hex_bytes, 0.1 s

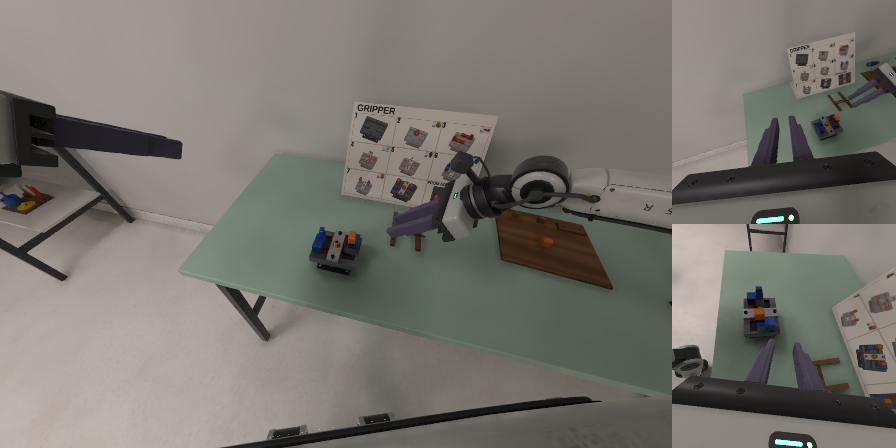R 142 389 350, -57 74 34, 49 -3 87, 34. L -233 153 281, 35 58 73, 90 0 -43, 19. Base. Head -7 48. Camera 529, 0 74 67, 100 0 0

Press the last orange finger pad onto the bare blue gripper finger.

7348BC78577680F894BBD800800800800800800DA4800800800800800
